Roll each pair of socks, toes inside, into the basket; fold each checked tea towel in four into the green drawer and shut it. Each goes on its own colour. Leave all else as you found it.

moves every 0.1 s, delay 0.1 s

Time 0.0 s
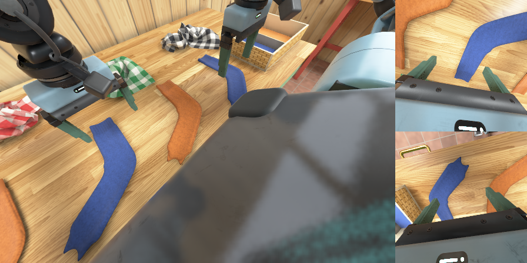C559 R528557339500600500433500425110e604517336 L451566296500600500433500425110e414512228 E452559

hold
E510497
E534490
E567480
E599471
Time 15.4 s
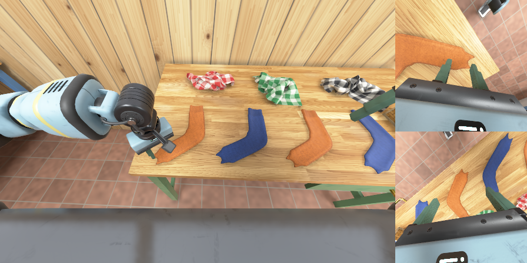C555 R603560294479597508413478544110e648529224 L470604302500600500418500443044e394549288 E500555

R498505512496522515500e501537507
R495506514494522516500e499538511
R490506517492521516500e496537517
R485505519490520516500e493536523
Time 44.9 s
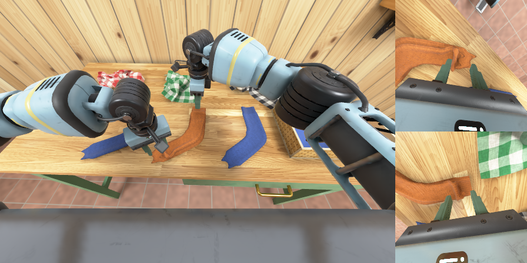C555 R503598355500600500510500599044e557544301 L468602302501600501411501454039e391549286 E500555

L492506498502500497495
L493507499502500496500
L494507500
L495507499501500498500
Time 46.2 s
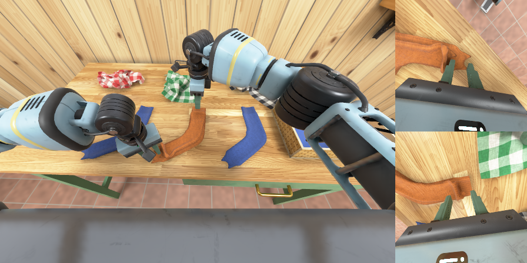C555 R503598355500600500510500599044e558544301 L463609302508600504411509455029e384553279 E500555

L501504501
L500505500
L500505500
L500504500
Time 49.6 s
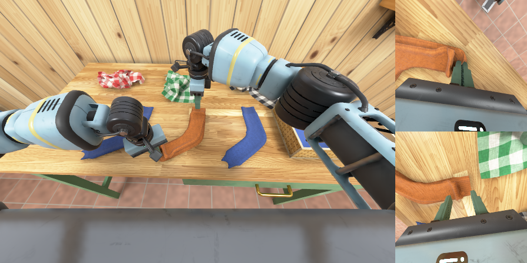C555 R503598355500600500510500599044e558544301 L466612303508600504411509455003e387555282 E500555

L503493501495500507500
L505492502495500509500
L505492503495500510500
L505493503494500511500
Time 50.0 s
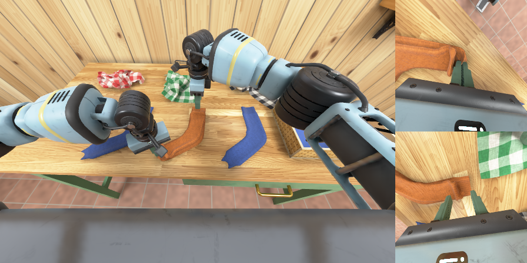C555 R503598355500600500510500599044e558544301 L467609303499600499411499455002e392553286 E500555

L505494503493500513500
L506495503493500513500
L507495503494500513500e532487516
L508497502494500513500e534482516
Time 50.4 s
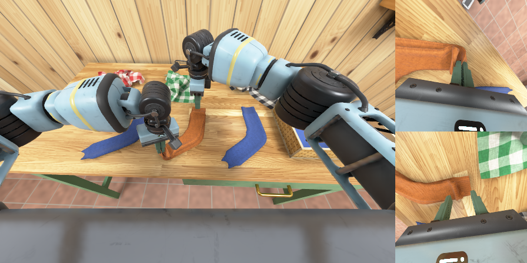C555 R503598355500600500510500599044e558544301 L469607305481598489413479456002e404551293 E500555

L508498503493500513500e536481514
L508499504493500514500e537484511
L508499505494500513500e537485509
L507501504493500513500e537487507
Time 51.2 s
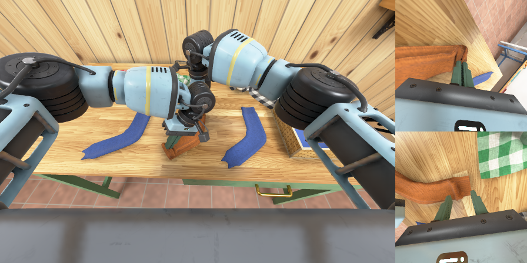C555 R503598355500600500510500599044e557544301 L476606308446579471429439465002e435539302 E500555

L508503505496500508500e531497499
L505502503498500505500e519499499
hold
hold
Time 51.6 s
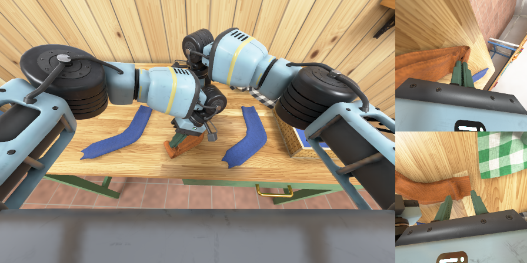C555 R503597355500600500510500599044e558544301 L479607309437571467437429468002e447536301 E500555

hold
hold
hold
R516495494
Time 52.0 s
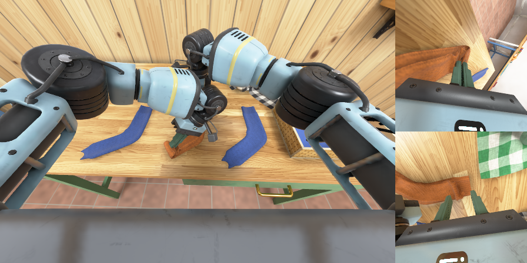C555 R503597355500600500510500599044e558544301 L479607309437571467437429468002e447536301 E500555

R528491489
R523493492
hold
hold
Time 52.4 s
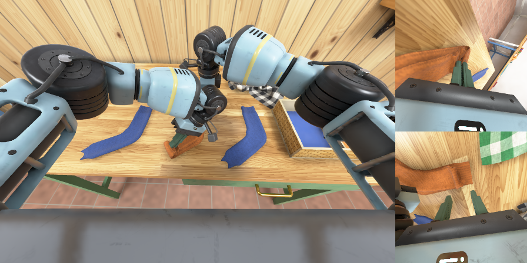C555 R511595352500600500510500599044e568544302 L479607309437571467437429468002e447536301 E500555

hold
hold
hold
L500500501500500500505
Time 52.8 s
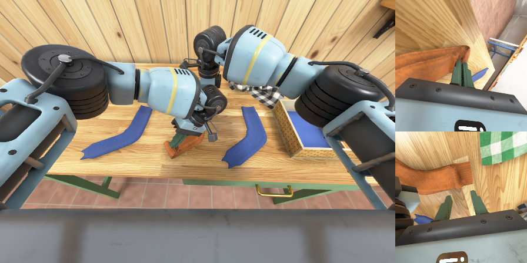C555 R511595352500600500510500599044e568544301 L479607309437571467437429468002e447536301 E500555

L500500501500500500509e504495499
L500499500
hold
hold
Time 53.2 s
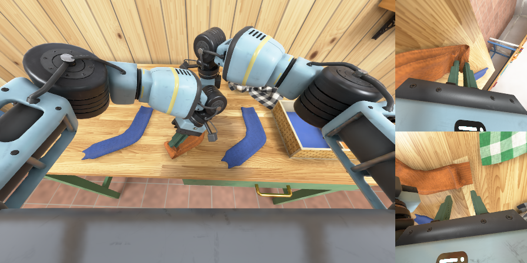C555 R511596352500600500511500599044e568544302 L479608310438571467437429468011e448536301 E500555

hold
hold
R516496504 L500500500500500501504
R532492508
R540488510 L501500500
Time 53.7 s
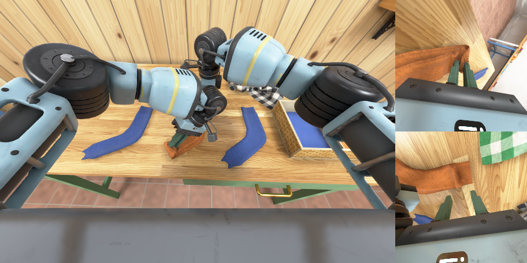C555 R513595353501600500510500599044e570544302 L479608310437571467437429468011e449536301 E500555

R539487510 L501500500500500500497
R539488509
R540489507
R538489503
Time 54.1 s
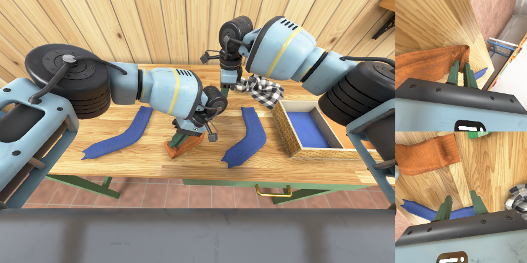C555 R530590357500600500510500599044e582541300 L479608310437570467437429468012e449536301 E500555

R537489499
R537489496
R538488493
R537487491
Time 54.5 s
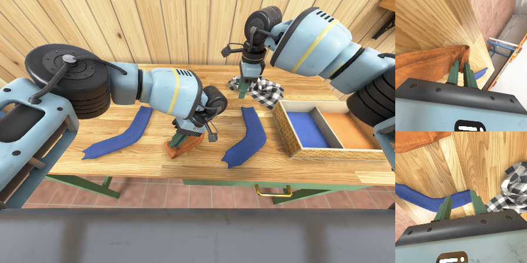C555 R547585357500600500510500599044e594539297 L479608310437570467437429468012e449536301 E500555

R536487490
R535487491
R534486492
R535487491
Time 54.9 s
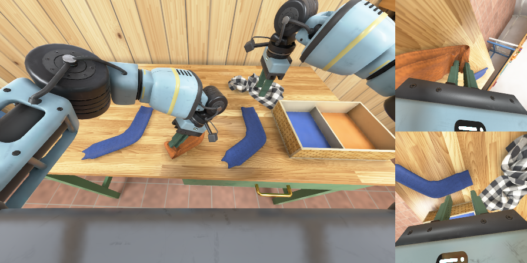C555 R563580353500600500510500599044e606537291 L479608310437570467437429468012e449536301 E500555

R535488491
R522493494
R507498498
hold
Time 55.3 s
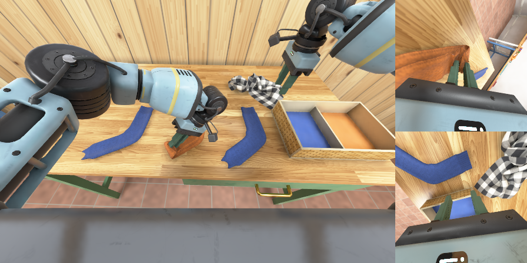C555 R576575350500600500510500599044e615536285 L479608310437570467437429468012e449536301 E500555

hold
hold
Re500504501 L504496502
R500500500 L507492503500500499504e506493499
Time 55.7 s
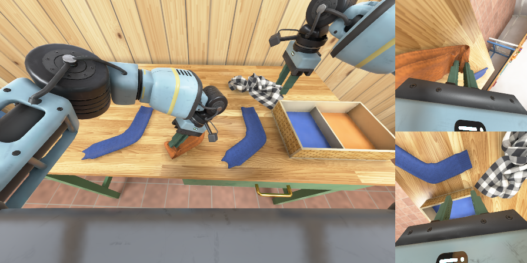C555 R576575350500600500510500599044e615536285 L479608310437570467437429468012e449536301 E500555

Re500502500 L507490503e508488498
L505490504501500499500e506487498
L503496500503500495500e494490500
L501495501506500490507e482485501
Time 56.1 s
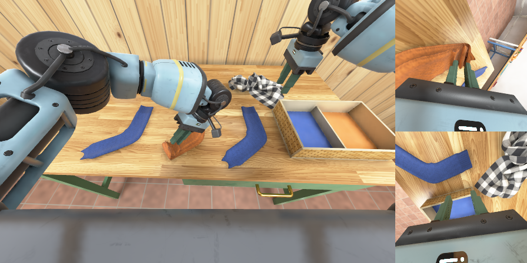C555 R576573349500600500510500599044e615536285 L482603311438571467437430468016e451531300 E500555

L498497499506500487500
L497499498507500486506
L498498499508500485500
L498498498507500485505
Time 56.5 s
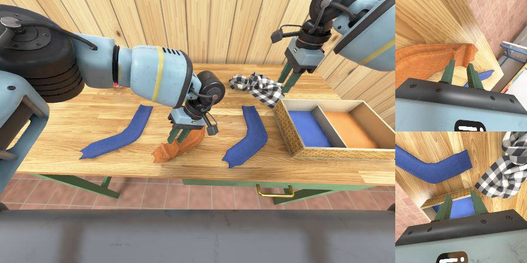C555 R576572349500600500510500599044e615535285 L481600310451584475425446462029e441524300 E500555

L497497498507500485500
L497497498508500485506
L497497499508500485500
L497496499507500486500
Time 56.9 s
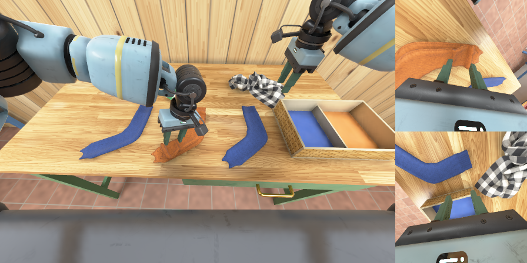C555 R576572349500600500510500599044e615535285 L480599309472595486415468457040e426520298 E500555

L498497499504500491500
hold
hold
hold
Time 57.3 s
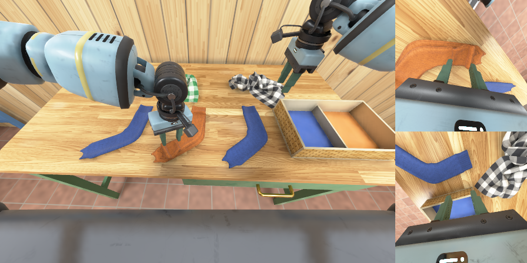C555 R576572349500600500510500599044e615535285 L479598309485599493412483455040e416520296 E500555

R492501495502502502503 L498500499500492500503
R484502490503505503496 L497499498501484499500e495494497
R481503488504506503500 L497498498502481499495e494494497
R481504488504506503490 L497498498503481500494e494496497
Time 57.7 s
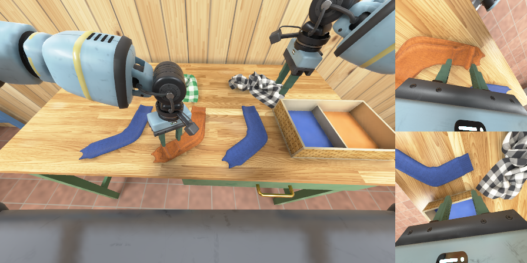C555 R573573347498600503514498599047e616536284 L479598309486599491418484445043e415519295 E500555

R480505489504506504500 L498499498502481500500e495498498
R480504488504506504500 L498498498502481499500e494497497
R481502489504506504500 L498497499502482499500e494495497
R481504489503506504496 L497499497502482500500
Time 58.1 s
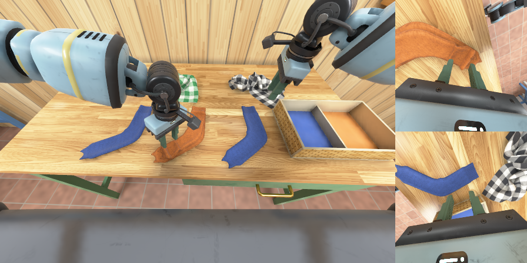C555 R564575342494599510523492597037e619538282 L478597308490599492437487424037e413518294 E500555

R481502490504506504500 L497498498502481500500
R482503488504506504500 L497499498502481499497
R482502488504505504500 L497497499502482499507
R481502489504505503496 L497497498502482499500
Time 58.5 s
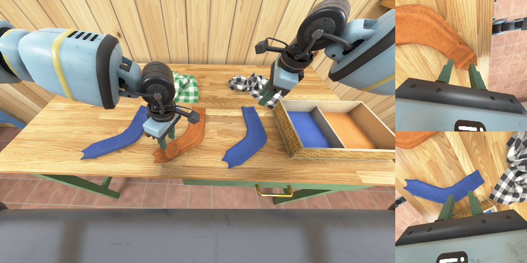C555 R556577337489598516533488594033e620540281 L476598307493599492461490409035e410517293 E500555

R481502489503506503500 L497498498502481499500
R481503489503506504500 L497498498502481500500e496493496
R481503489504506504500 L498498498502482500500e497492496
R482502489504506504495 L498497499502482499497e496494496
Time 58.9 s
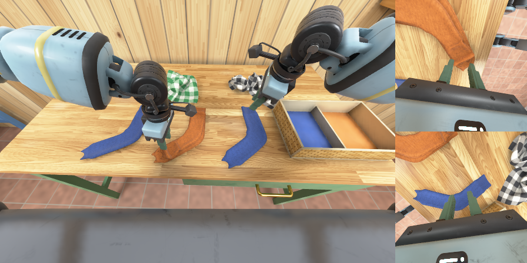C555 R548578332486596523541485590029e620542281 L475596307496600494488493401034e407515291 E500555

R482502489504506504500 L497497500502481499500
R481503489504506503500 L496498499502481500500
R481505488504505503500 L497498499502482500500
R481504488504505504496 L497497499503482499500
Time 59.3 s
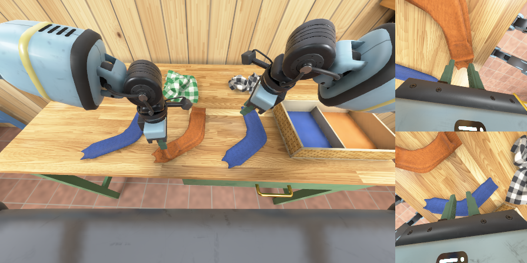C555 R540579328483594530551482584024e619543282 L474596306498600496516496401031e405513290 E500555

R481504488504506504500 L496498498503481499500
R481504489504506504500e492501507 L496499498502481499503
R481505489503505504500 L496501499501481499500e498495496
R482505488503505505497 L497502498500482499495
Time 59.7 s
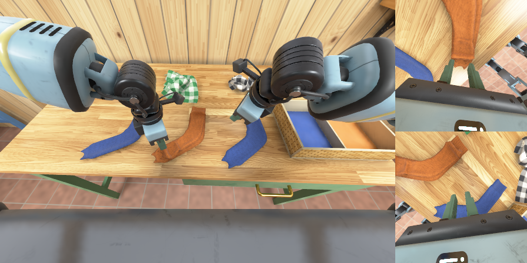C555 R531580322481591538559480578020e616544284 L472594305500600499543500410034e403511288 E500555

R481506487503505506500 L498502498500482499500
R481509486503504506500 L498505497499481499500
R480507487504504506500 L498504498499481499500
R480507487503504506497 L498504499499482499500
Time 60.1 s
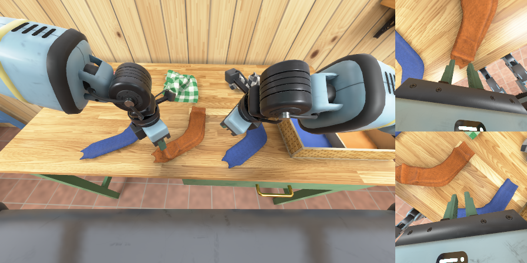C555 R523583317477587543566481573017e612547287 L471595304502600499567498426029e402510287 E500555

R481508488503505506507 L498504499500482499500
R482509488503505506500 L498504498500481499503e499497498
R481508487503504506500 L497504498500481499500
R481507487503504505497 L497504498500481499495e495504498
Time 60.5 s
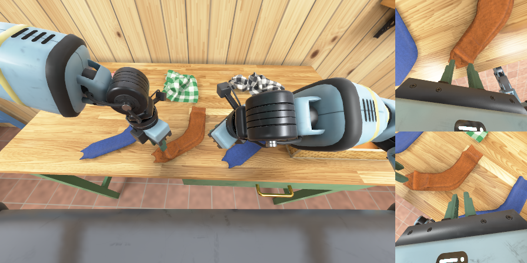C555 R515587311472583549572484567014e606552289 L470597304503600499585497447032e401510286 E500555

R480507488504505505500 L496504497499481499500e493506499
R479508489504505506506 L496504497499481499500
R479508488503504506500 L497504498500482499500
R481510487503504506500 L497506497500482499500
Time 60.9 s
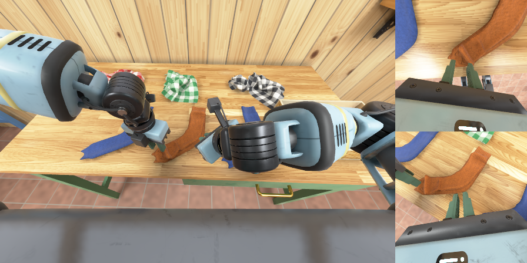C555 R506590306469577556578487561010e598559293 L469599303505600500596495474027e398512285 E500555

R481508487504505506500 L498504498500481499500
R481508487503505506500 L497504498499481499500e492511499
R481508487503504506500e475513504 L497504498499482499500e491513499
R481508487503504506503e474506505 L497504499500482499503
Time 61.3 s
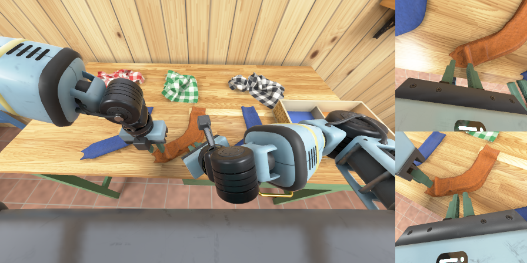C555 R497594301466572561583492555010e587566294 L467601302506600501600494502027e396514285 E500555

R481507487504505506500e472500506 L497504499500481499500
R482507487503505505494e471497506 L498504498500481499496
R481508488503504505500e470496505 L498504497500481499500
R483507489503504505500e472496504 L498503497499483499500
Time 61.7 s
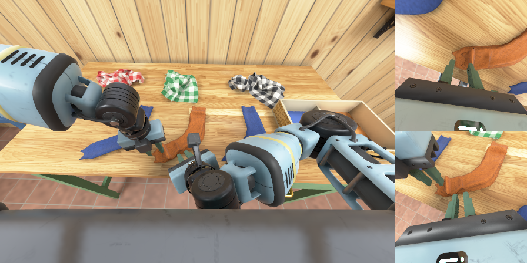C555 R489597295465565567587497549013e575567296 L466603301507600503595492530027e394515284 E500555

R490503493502503504500e482497502 L498502499500489500500
L499501500500496500500
R500500500
hold
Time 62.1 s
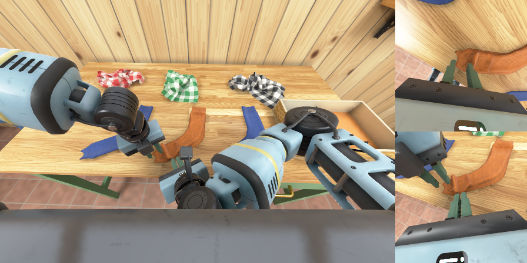C555 R485599292464561571589500545004e568566297 L466603300508600504588492546026e394515284 E500555

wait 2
L500501500500500500503
L500504500
L500505500500501500496
L500505501
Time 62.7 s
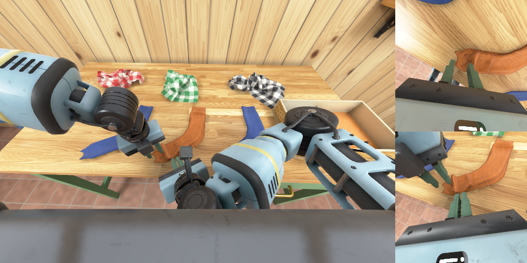C555 R484599292464561570589500545004e568566297 L466604300508600504588491546029e394516284 E500555

L500505501
L500506501
L500505501
L500505501
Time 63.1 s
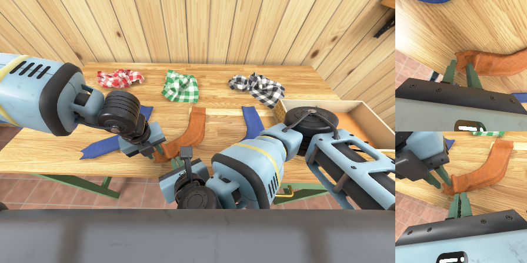C555 R484599292464561570589500545004e568566297 L466606300508600504589491545026e394517285 E500555

L500505500
L500505500
L500504500
L500504500
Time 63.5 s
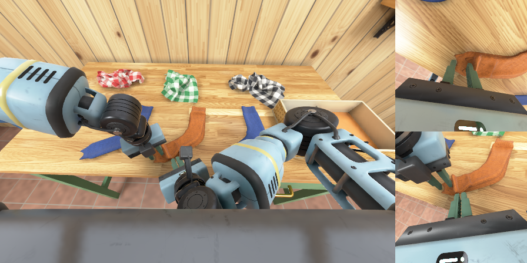C555 R484599292464561570589500545004e568566297 L466609301508600504589491545026e394518285 E500555

L501504500
L501503500
L501503500
L500504499
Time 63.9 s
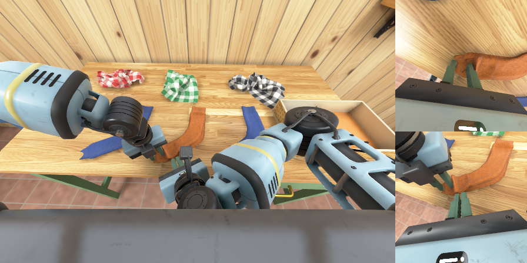C555 R485599292464561570589500545004e568566297 L466610301508600504589491545026e395519286 E500555

L500505499500500500497
L500500500
hold
hold
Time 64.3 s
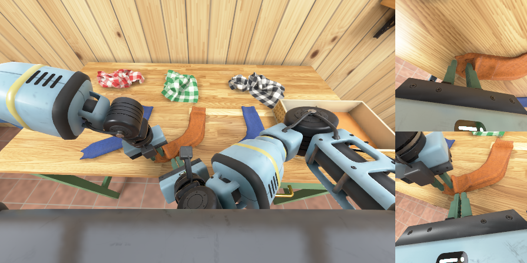C555 R484599292464561570589500545004e568566297 L466610301508600504589491545023e395520286 E500555

hold
hold
hold
L500501500500500500505
hold
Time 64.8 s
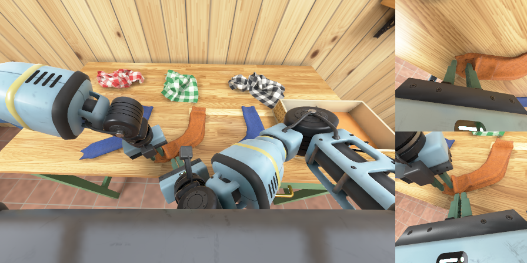C555 R484599292464561570589500545004e568566297 L466610301508600504589491545023e395520286 E500555

L501502500500500500495
hold
L502502501500500500494
L502502501
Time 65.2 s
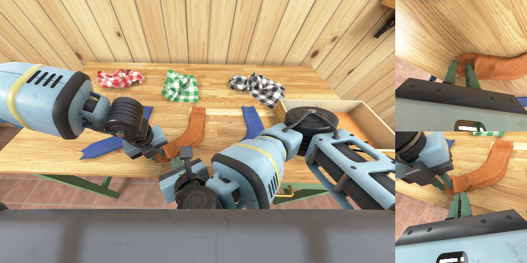C555 R484599292464561570589500545004e568566297 L466611301508600504589491545016e395520286 E500555

L502502501500500500496
L502502501
L502502501500500500497
L502502501
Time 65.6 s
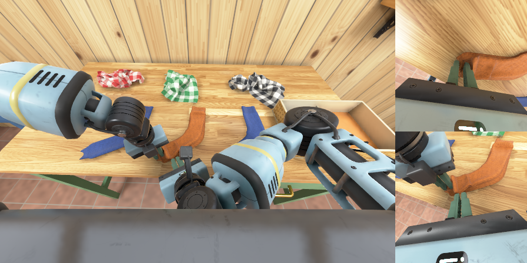C555 R484599292464561570589500545004e568566297 L467610301508600504589491545008e396520287 E500555

L502502501500500501497
hold
L501502501
L502502502
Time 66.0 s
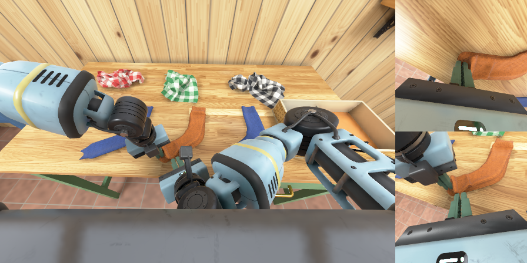C555 R484599292464561570589500545004e568566297 L468610302507600504589491545003e397520287 E500555

hold
hold
hold
hold
L501496500498500503500
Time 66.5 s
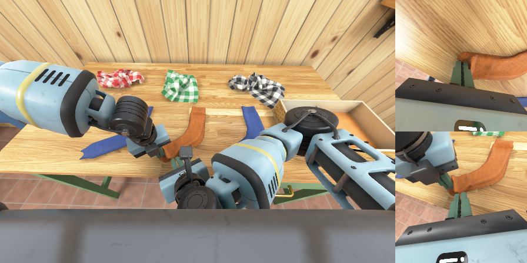C555 R484599292464561570589500545004e568566297 L468610302507600504589491545003e397520288 E500555

L501492500495500507500
L502490501494500509500
L503490502495500510500
L503492503495500512500
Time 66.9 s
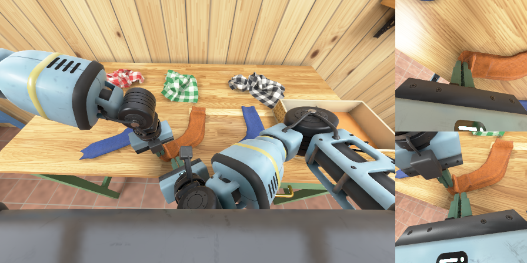C555 R484599292464561570589500545004e568566297 L469607302497600498589504545003e402518290 E500555

L504493504493500513500
L505494505493500513500
L506495504493500513500
L507496503493500514500
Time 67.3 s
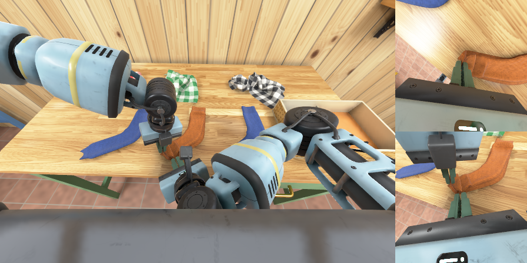C555 R484599292464561570589500545004e568566297 L471604304478597488586525544003e414515294 E500555

L507497503493500514500
L507498504493500513500
L507499505494500513500
L508500504494501514500
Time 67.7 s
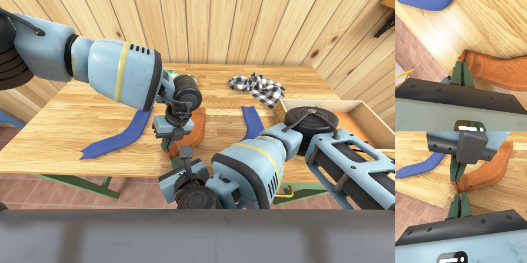C555 R484599292464562570589500545004e568566297 L474603305460589478579546540003e429517298 E500555

L509500504493500513500
L509501504494500511500
L509503504495500510500
L509504504496500509500
